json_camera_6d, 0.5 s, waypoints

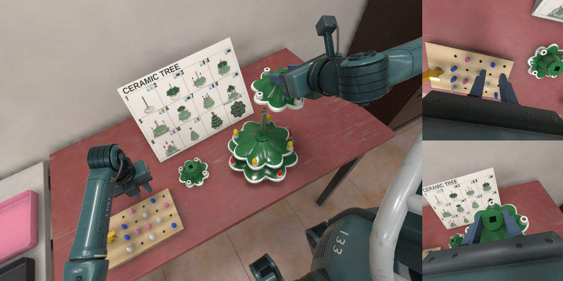R 170 -158 529, -28 -30 91, 89 -44 13, 42. L -207 154 680, 15 55 82, 89 -43 13, 28. Base. Camera 1518, -15 -55 -82
{"right": {"position": [0.170, -0.158, 0.529], "rotation": [-0.363, -0.844, -0.394, 0.888, -0.441, 0.127], "gripper": 0.042}, "left": {"position": [-0.207, 0.154, 0.680], "rotation": [-0.426, -0.715, 0.555, 0.892, -0.433, 0.127], "gripper": 0.028}, "base": [0.000, 0.000, 0.000]}

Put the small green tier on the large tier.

{"right": {"position": [0.126, -0.118, 0.519], "rotation": [-0.336, -0.857, -0.391, 0.908, -0.405, 0.108], "gripper": 0.032}, "left": {"position": [-0.207, 0.155, 0.680], "rotation": [-0.426, -0.715, 0.555, 0.892, -0.434, 0.126], "gripper": 0.028}, "base": [0.000, 0.000, 0.000]}
